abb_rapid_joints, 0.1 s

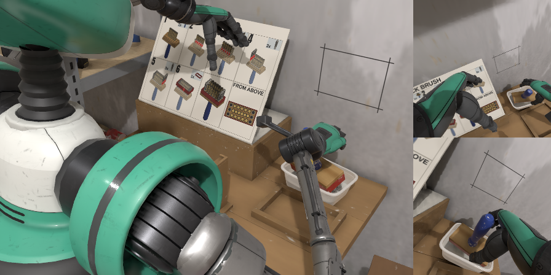R joints 35 41 -30 115 14 -61 53, 602 -175 131, 43 17 -89, 90 -11 41, 81, tips 15 -1 125, 21 94 126, 4 95 125, -12 93 121, -27 91 109. L joints 106 44 -70 113 66 -76 75, 529 35 357, 18 -35 -92, -98 2 -20, 96, tips 15 12 123, 21 -104 125, 4 -106 126, -12 -107 122, -28 -105 102. Torso joints 230. Base. Camera -203 -494 692, 66 54 -53, 63 -78 -1
T_ROB_R: MoveAbsJ [35.2,41.4,-30.5,114.9,14.3,-61.0,53.4], vmax, fine, tool0;
T_ROB_R: g_MoveTo 80.5;
T_ROB_R: Set_thumb [15.1,-0.7,124.6];
T_ROB_R: Set_index [20.8,94.3,125.8];
T_ROB_R: Set_middle [3.8,95.4,125.2];
T_ROB_R: Set_ring [-12.4,93.4,121.3];
T_ROB_R: Set_little [-27.0,90.5,108.7];
T_ROB_L: MoveAbsJ [106.0,43.7,-70.4,113.1,66.2,-75.8,75.1], vmax, fine, tool0;
T_ROB_L: g_MoveTo 96.0;
T_ROB_L: Set_thumb [14.9,12.4,122.9];
T_ROB_L: Set_index [21.2,-104.0,124.8];
T_ROB_L: Set_middle [3.7,-106.2,125.6];
T_ROB_L: Set_ring [-12.5,-106.7,121.6];
T_ROB_L: Set_little [-27.8,-104.6,102.1];
Set_torso [229.9];
Set_base [0.0,0.0,0.0];

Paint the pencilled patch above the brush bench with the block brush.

T_ROB_R: MoveAbsJ [31.7,40.2,-29.0,114.5,9.9,-58.4,60.4], vmax, fine, tool0;
T_ROB_R: g_MoveTo 77.8;
T_ROB_R: Set_thumb [15.1,2.3,124.6];
T_ROB_R: Set_index [20.8,95.3,125.8];
T_ROB_R: Set_middle [3.8,94.4,125.2];
T_ROB_R: Set_ring [-12.4,92.9,121.3];
T_ROB_R: Set_little [-27.8,93.8,107.3];
T_ROB_L: Set_thumb [15.0,12.2,122.4];
T_ROB_L: Set_index [21.5,-105.6,124.3];
T_ROB_L: Set_middle [3.7,-105.9,125.6];
T_ROB_L: Set_ring [-12.6,-106.4,121.7];
T_ROB_L: Set_little [-28.1,-104.3,102.2];
Set_base [-0.1,0.0,0.0];
